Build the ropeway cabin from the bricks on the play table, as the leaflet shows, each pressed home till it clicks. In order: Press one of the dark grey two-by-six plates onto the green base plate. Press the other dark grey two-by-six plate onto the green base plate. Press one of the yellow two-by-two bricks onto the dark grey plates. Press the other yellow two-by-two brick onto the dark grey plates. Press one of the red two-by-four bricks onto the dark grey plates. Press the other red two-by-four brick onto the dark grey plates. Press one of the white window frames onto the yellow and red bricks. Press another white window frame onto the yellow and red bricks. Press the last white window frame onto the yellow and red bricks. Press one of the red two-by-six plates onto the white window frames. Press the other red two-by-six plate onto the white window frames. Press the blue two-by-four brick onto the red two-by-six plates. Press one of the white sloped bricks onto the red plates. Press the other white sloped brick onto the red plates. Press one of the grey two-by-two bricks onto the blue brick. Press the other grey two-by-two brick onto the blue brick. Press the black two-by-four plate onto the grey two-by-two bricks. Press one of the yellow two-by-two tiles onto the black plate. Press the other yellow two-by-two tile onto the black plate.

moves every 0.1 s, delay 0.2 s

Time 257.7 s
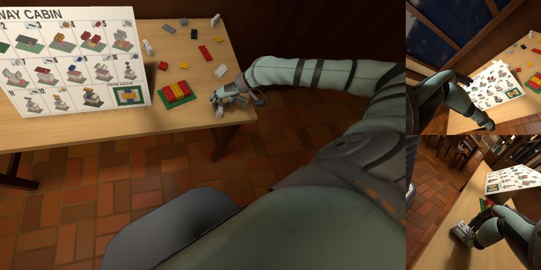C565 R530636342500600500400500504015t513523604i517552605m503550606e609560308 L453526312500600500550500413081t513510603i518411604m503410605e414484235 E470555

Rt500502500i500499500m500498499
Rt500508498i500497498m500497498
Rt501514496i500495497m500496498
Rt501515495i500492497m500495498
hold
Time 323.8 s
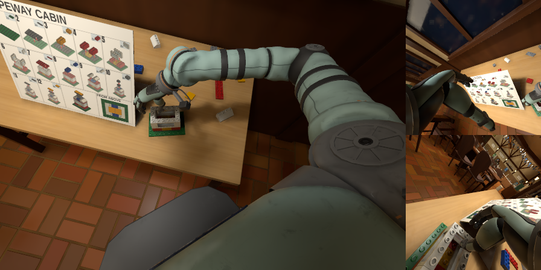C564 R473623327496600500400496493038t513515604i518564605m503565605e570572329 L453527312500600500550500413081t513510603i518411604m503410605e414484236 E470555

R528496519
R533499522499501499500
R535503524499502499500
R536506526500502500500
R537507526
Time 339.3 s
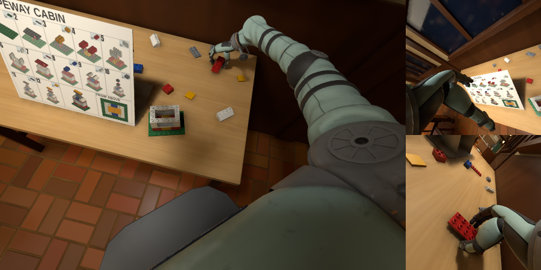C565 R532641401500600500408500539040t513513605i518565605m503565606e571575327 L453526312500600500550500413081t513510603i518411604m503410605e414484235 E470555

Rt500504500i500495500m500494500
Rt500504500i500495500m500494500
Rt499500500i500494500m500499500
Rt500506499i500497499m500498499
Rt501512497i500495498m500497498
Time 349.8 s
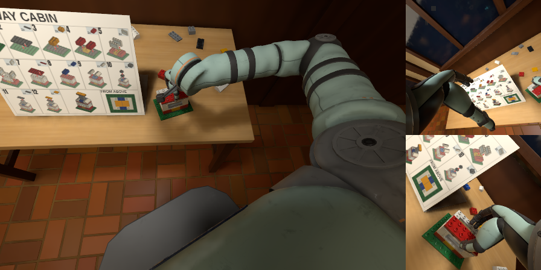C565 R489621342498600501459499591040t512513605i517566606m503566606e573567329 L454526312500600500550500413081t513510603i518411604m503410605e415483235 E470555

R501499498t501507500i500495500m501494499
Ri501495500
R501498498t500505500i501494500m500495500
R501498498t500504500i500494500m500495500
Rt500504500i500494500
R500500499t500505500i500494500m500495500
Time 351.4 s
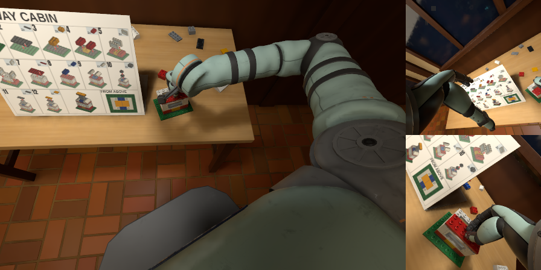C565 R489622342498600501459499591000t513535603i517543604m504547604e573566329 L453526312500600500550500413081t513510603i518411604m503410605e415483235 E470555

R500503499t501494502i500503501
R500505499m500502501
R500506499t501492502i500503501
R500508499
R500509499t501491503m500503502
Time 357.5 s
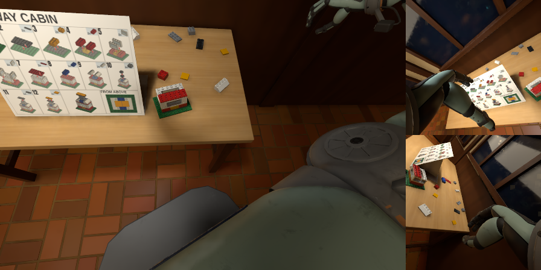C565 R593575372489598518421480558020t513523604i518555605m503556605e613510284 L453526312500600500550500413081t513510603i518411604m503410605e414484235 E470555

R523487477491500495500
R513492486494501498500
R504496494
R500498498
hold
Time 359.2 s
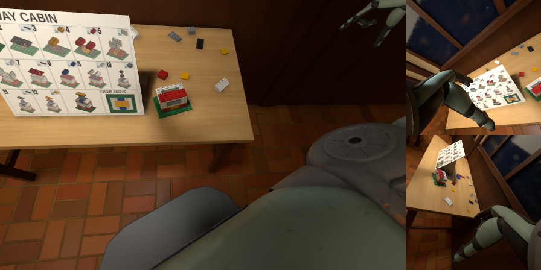C565 R611568357500600500420500559059t513491604i513588604m505537566e611504278 L453526312500600500550500413081t513510603i518411604m503410605e414484235 E470555

hold
hold
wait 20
B503500504
B508501513
B515503524
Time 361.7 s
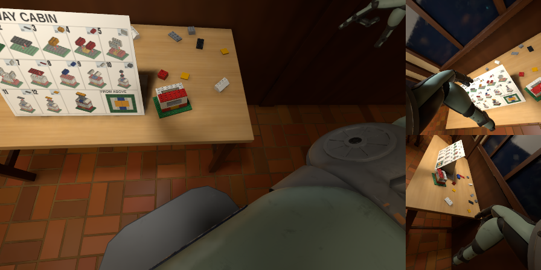C565 R611568357500600500420500559061t512490603i513589604m505537563e611504278 L453526312500600500550500413081t513510603i518411604m503410605e414484235 E470555

B522504535
B528505545
B534506554
B539507562
B542509568
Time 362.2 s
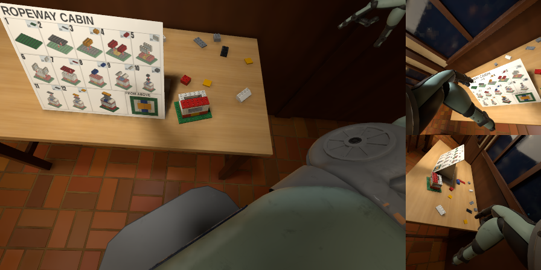C565 R610568357500600500420500559061t512490603i513589604m505537563e613504274 L453526312500600500550500413081t513510603i518411604m503410605e415484236 E470555

B545510572
B547510576
B548510577
B548510577
B546510575
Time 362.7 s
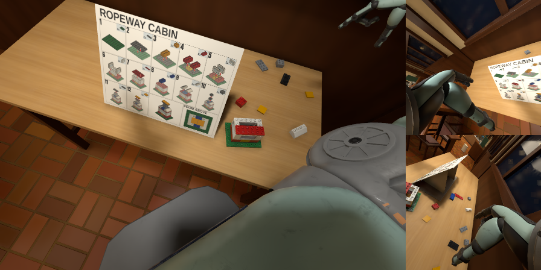C565 R610568357500600500420500559061t512490603i513589604m505537563e615504272 L453526312500600500550500413081t513510603i518411604m503410605e416484236 E470555

B544509572
B541508566
B537507560
B533506553
B527505543
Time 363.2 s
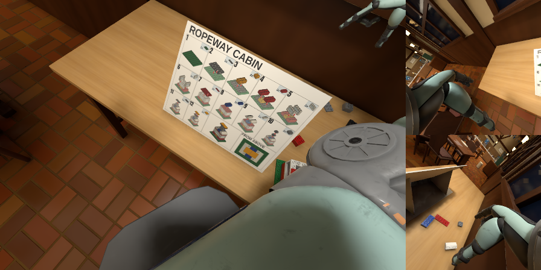C565 R611568357500600500420500559061t512490603i513589604m505537563e614504273 L453526312500600500550500413081t513510603i518411604m503410605e416484235 E470555

B521504533
B514502522
B507501511
hold
hold
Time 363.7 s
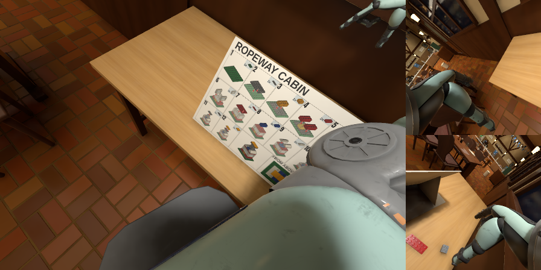C565 R611568356500600500420500559061t512490603i513589604m505537563e613504276 L454526311500600500550499413081t513510603i518411604m503410605e415483234 E470555

hold
hold
hold
hold
hold
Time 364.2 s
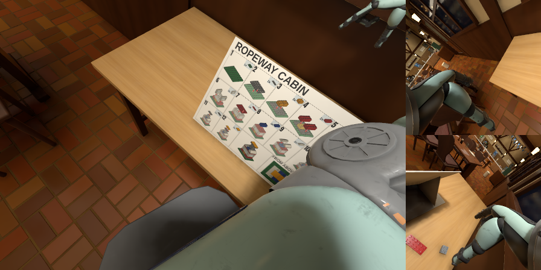C565 R611568357500600500420500559061t512490603i513589604m505537563e611504278 L453526312500600500550500413081t513510603i518411604m503410605e414484235 E470555

hold
hold
hold
hold
hold
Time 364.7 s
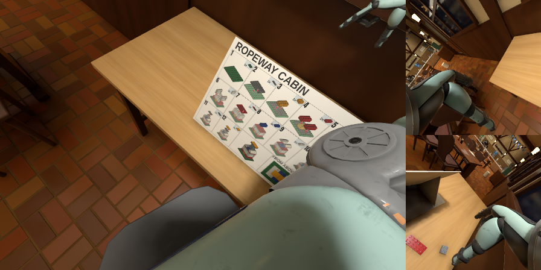C565 R611568357500600500420500559061t512490603i513589604m505537563e611504278 L453526312500600500550500413081t513510603i518411604m503410605e414484235 E470555

hold
hold
hold
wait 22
R499503497t500505501i499494501
R499509496t500510499i499488497
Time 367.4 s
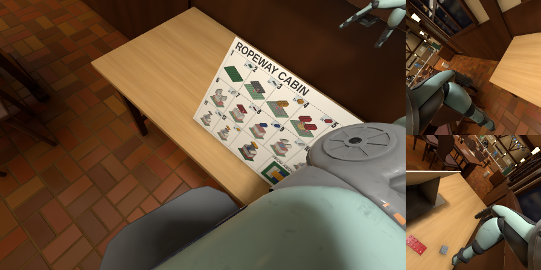C565 R611568357500600500420500559061t512490603i513589604m505537563e611504278 L453526312500600500550500413081t513510603i518411604m503410605e414484235 E470555

R498517494t500514494i499483489
R496525491t500514488i500486487
R496534489t501511488i501490490
R496540487t500504493i501497496
R496542487t500504496i500498499
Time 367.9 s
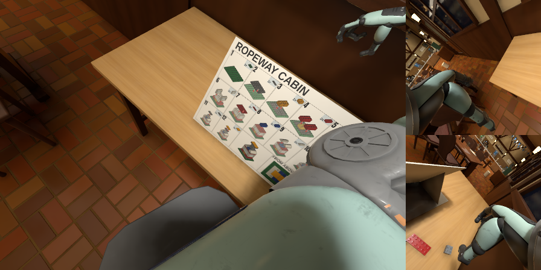C565 R610578354500600500420500559035t513506596i512570593m505537562e612505278 L453526312500600500550500413081t513510603i518411604m503410605e414484235 E470555

R495542487t500499500i500499500
R495543486t500503500i501495499m500500499
R495544486500499499500t500502499i500499500m500499500
R496543487i500501500
R496540489t500501499
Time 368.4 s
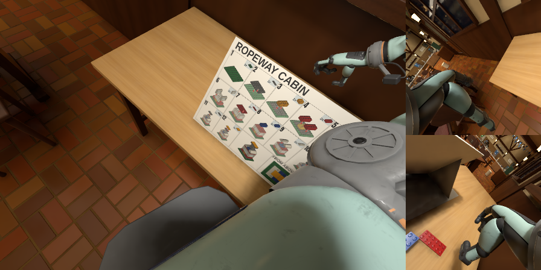C565 R607603348499600500419499559028t513510592i513565591m505537562e615511281 L453526312500600500550500413081t513510603i518411604m503410605e414484235 E470555

R497535491
R498530494m500501500
R499521496
R499512497
R500504498
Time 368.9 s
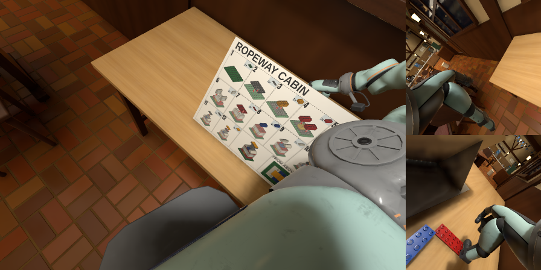C565 R606624343500600500419500559027t513512591i513567591m505536562e616521289 L453526312500600500550500413081t513510603i518411604m503410605e414484235 E470555

R500500499
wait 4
R499497499
hold
hold
hold
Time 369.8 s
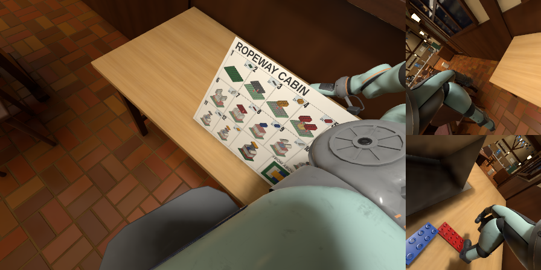C565 R606626343500600500419500559027t513512591i513567591m505537562e616523291 L453526312500600500550500413081t513510603i518411604m503410605e414484235 E470555

R499503499
R499508499
R500516499
R500523500
R500526501
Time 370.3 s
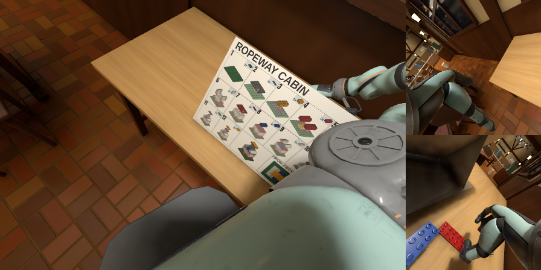C565 R606629343500600500419500559027t513512591i513567591m505537562e616524293 L453526312500600500550500413081t513510603i518411604m503410605e414484235 E470555

R499525501
R499519500
R499511500
hold
R500499499
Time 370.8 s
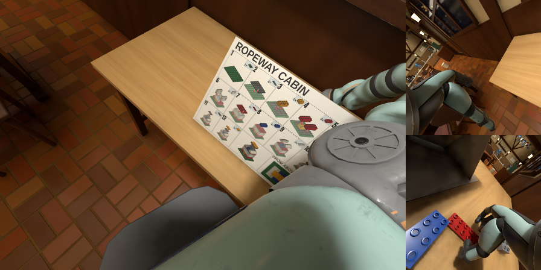C565 R605643344500600500419500559027t513512591i513567591m505537562e613533302 L453526312500600500550500413081t513510603i518411604m503410605e414484235 E470555

hold
hold
R500501498
R500503498
R499504498
R499503498
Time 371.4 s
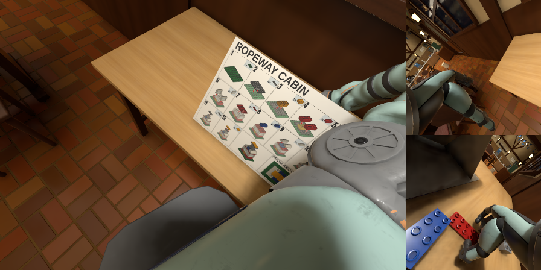C565 R606644344500600500419500559027t513512591i513567591m505537562e612535303 L453526312500600500550500413081t513510603i518411604m503410605e414484235 E470555

hold
hold
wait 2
R500499499
R500500499
R499500499
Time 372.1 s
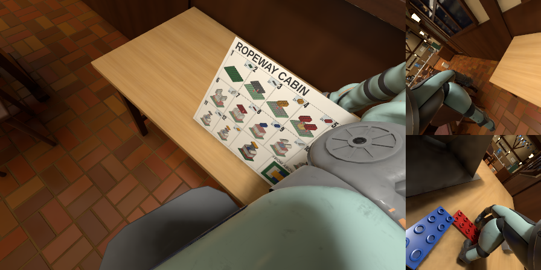C565 R605646344500600500419500559027t513512591i513567591m505537562e612536304 L453526312500600500550500413081t513510603i518411604m503410605e414484235 E470555

R499500499
R500500499
R500498499
hold
hold
hold
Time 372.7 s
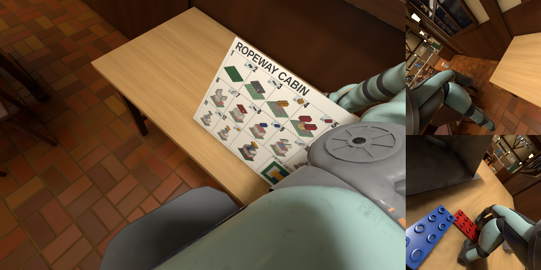C565 R606646344500600500419500559027t513512590i513567591m505537562e612537304 L453526312500600500550500413081t513510603i518411604m503410605e414484235 E470555

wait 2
Rt500503500i500497500
Rt500505500i500495500
Rt501504500
Rt501503500i501495500
Ri501495500
hold
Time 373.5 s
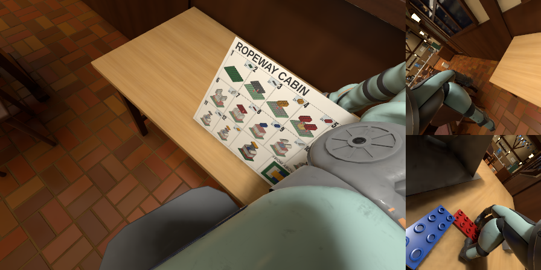C565 R605646344500600500419500559022t513516590i514563591m505537562e612537304 L453526312500600500550500413081t513510603i518411604m503410605e414484235 E470555

Rt499496500i500495500
Rt500499500i500499500
Rt500502499i500498499m500500498
R500499499m500500497
Rt500504499i500497499
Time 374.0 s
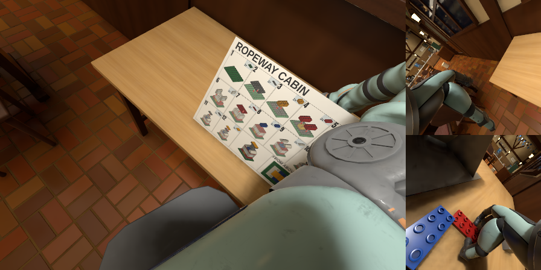C565 R605646344500600500419500559020t513515591i514558591m505537562e612537304 L453526312500600500550500413081t513510603i518411604m503410605e414484235 E470555

R499500499m500500497
Rt500502500
Rm500500497
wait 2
R499499499
hold
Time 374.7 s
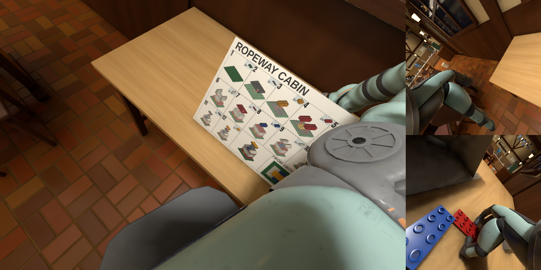C565 R606647344500600500419500559017t514518590i514558591m505537557e612537304 L453526312500600500550500413081t513510603i518411604m503410605e414484235 E470555

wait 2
R500493501
R501488504
R502483505m500500499
R503480508
R505480519
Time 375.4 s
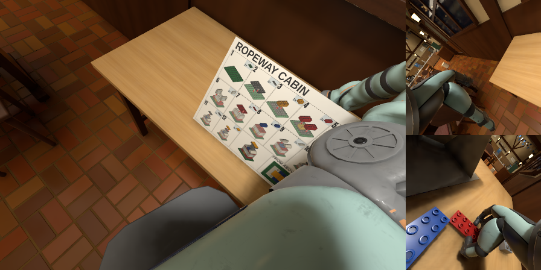C565 R606643345500600500419500559017t514518591i514558591m505537556e612536303 L453526312500600500550500413081t513510603i518411604m503410605e414484235 E470555

R506483531
R508489538
R509495541501500500500
R509499540
R508501536
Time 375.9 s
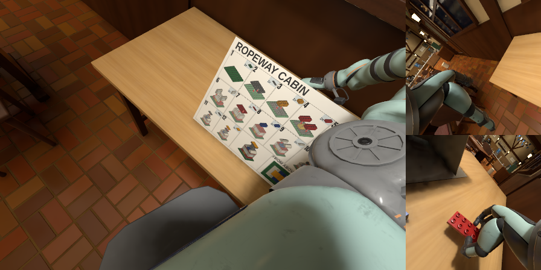C565 R609636361500600500419500559017t514518591i514558591m505537556e611536305 L453526312500600500550500413081t513510603i518411604m503410605e414484235 E470555

R505503525
R503505513
R501505504
R500503500
hold
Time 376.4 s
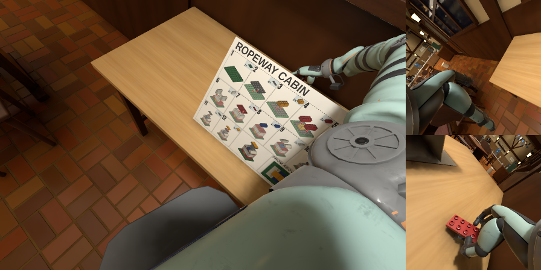C565 R613638375500600500419500559017t514518591i514558591m505537556e604549314 L453526312500600500550500413081t513510603i518411604m503410605e414484235 E470555

hold
hold
R499500498
R499501498
hold
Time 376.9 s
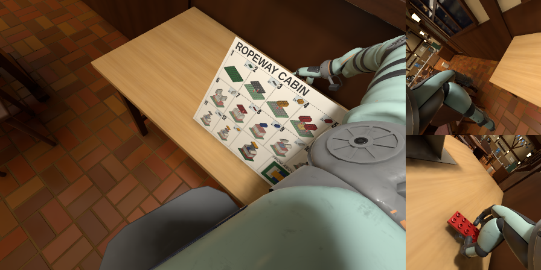C565 R613639375500600501419500559017t514518591i514558591m505537556e604551314 L453526312500600500550500413081t513510603i518411604m503410605e414484235 E470555

hold
Ri500498500
Ri500499500
Rt500499500i500501500
Rt500498500
Rt500497500i500502500
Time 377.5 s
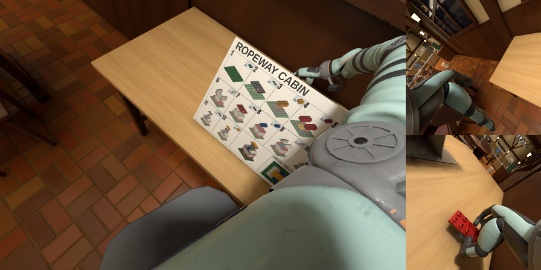C565 R613640375500600501419500559017t513519590i514558591m505537556e604551314 L453526312500600500550500413081t513510603i518411604m503410605e414484235 E470555

Rt500497500i500503500
Rt499495500i499507500m500500501
Rt498494501i499508500m500500504
Rt499495501i499507500m500500505
Rt500497500m500500505
